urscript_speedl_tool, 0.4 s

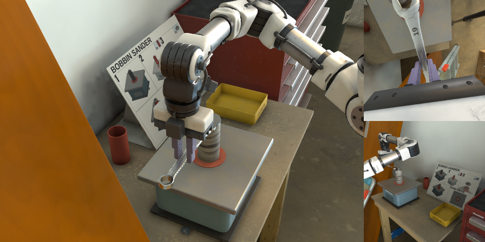R -11 595 655, 0 100 0, 89 0 -46, 19. Base. Camera 877, -2 61 79, 100 3 0

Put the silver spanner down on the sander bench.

speedl(in_tool([0.066, 0.022, -0.095, 0.00, 0.00, 0.00]), a=5)
rq_move(255)
set_base([0.000, 0.000, 0.000])
